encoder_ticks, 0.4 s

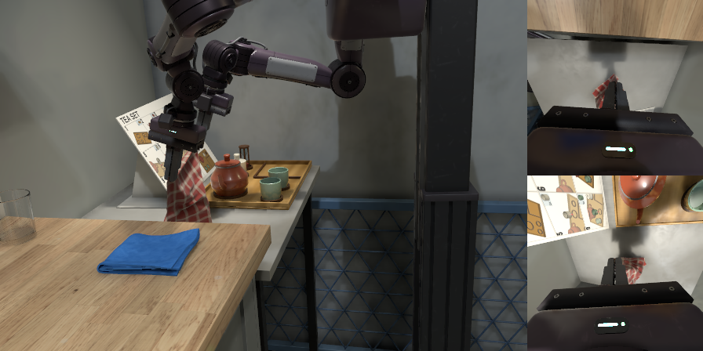R joints 2 6 -13 109 -46 -90 -24, 475 -124 221, 34 -3 -94, -93 10 -34, 2. L joints 70 34 -97 97 -63 -31 49, 487 104 186, 27 -3 -96, 95 -14 27, 2. Torso joints 930. Base. Camera 111 1169 515, 15 -94 -30, -99 -14 -7
2066,2120,1898,3291,1525,1021,1775,2,2848,2434,944,3150,1332,1695,2601,2,930,0,0,2048

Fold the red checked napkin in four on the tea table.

2095,2108,1915,3343,1519,995,1759,5,2913,2479,984,3239,1294,1657,2656,0,929,0,0,2048
